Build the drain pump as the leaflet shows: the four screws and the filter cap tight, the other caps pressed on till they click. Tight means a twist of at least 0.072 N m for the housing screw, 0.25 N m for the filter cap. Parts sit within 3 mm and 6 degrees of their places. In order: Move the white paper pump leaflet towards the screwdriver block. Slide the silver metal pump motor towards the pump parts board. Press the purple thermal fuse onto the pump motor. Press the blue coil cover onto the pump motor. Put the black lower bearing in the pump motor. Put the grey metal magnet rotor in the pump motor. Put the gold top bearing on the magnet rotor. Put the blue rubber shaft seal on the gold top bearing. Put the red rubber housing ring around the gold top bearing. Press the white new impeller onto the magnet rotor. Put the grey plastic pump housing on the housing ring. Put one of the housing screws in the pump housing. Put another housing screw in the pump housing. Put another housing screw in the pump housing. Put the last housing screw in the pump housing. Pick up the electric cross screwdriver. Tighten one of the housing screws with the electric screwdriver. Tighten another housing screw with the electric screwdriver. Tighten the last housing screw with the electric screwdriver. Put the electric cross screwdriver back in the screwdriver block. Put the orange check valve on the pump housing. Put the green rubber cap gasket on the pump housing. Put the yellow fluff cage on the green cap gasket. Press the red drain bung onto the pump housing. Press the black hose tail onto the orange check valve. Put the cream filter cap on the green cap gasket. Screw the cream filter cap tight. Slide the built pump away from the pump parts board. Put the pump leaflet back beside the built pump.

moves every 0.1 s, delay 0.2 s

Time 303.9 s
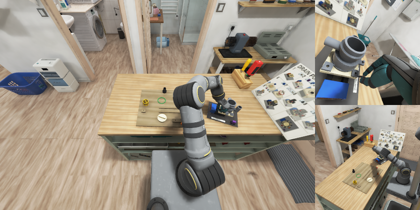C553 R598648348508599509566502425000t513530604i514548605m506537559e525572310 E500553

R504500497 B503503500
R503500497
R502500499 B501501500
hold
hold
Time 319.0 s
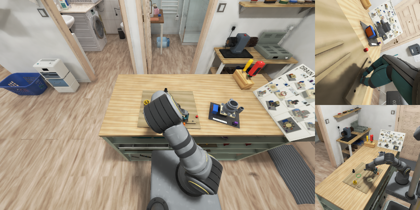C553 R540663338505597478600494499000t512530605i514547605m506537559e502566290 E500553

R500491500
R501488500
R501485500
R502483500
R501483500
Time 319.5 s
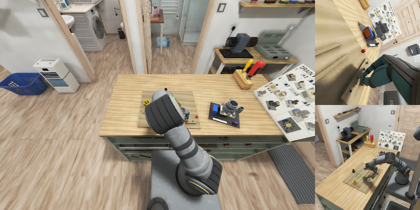C553 R540659338505597478600494499000t512531605i514547605m506537559e503564288 E500553

R501488501t500501500
Rt500502501i500498501m500500503
hold
Rt500503500i500497500
R501500500t500504499i500496499m499500500
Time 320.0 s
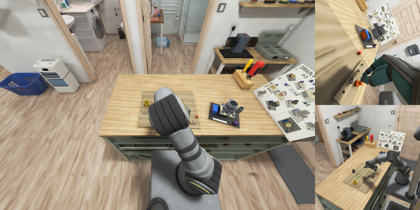C553 R540654338505597478600494499000t513534605i514545606m506537561e506561285 E500553

R501500500500501500500m500500499
R500499500502504498500t500501499i500499499
R499499500505507497500t500496500i499505500m500500501
R498499499507510495500t500492500i499508500
R498499499508513493500t500493500i499507500
R498499499509514492500
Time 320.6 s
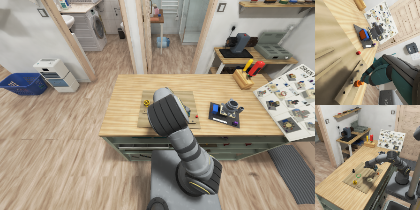C553 R539653338506598480600492495000t513534605i514545605m505537561e505561285 E500553

R498500499509515492500
R498500499509515493500
R498500499509515493500
R498500499509514492500
R498499500509514492500
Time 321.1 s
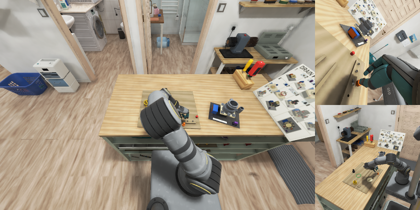C553 R538653338514599491595484472005t513527605i513552605m505537563e500565285 E500553

R499499500509514492500
R499500499509515493500
R498500499510515493500
R498500499509515493500
R498500500509514492500
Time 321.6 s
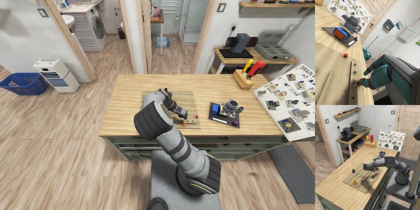C553 R538653338524597500585479452005t513527605i513552605m505537563e496569286 E500553

R499501500509514492500
R499501500509514493500
R498501500509515493500
R498501500509515493500
R498501500509515492500
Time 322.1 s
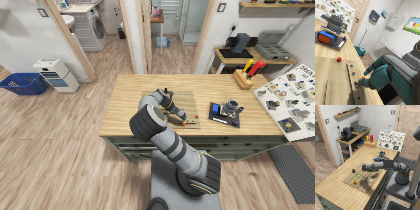C553 R537654338538592508567479429005t513527605i513552605m505537563e492574287 E500553

R499500500509514492500e489517501
R499500500509514493500e486521499
R498501499510514493500e484525498
R498501499510515493500e486525499
R499501500509515492500e488526501
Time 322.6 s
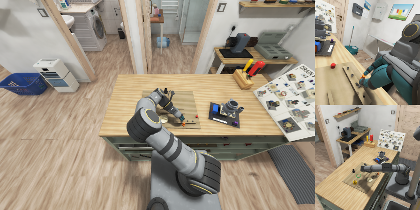C553 R536654338550586511547483413005t513527605i513552605m505537563e488581288 E500553

R499501500509515492500e489527501
R499501500510515492500e489530501
R498502500510515492500e490532500
R497507500507511495500e492529500
R496511500e495523501
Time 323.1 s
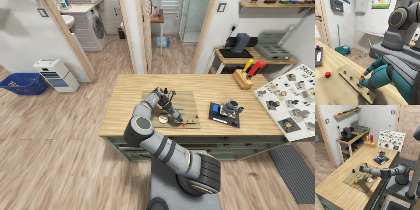C553 R535654338563577510524493403005t513527605i513552605m505537563e482593288 E500553

R497510500
hold
R500501500500500500500
hold
hold
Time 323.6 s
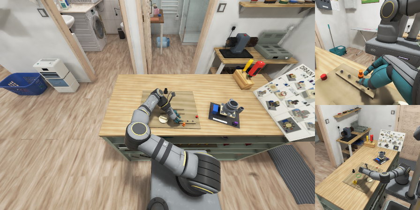C553 R534657338567574508514498401005t513527605i513552605m505537563e480602288 E500553

R506508501
R509516501e500513504
R509519501e499519503
R506516501e499518502
R503509501e499512500
Re500505501
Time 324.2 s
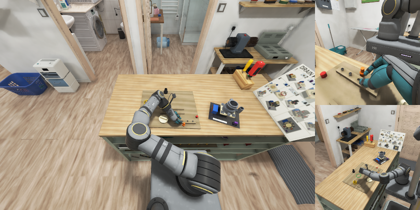C553 R536662338567574508514498401005t513527605i513552605m505537563e480605289 E500553

hold
hold
R501501501
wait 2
R501501500
hold
Rt499499500
hold
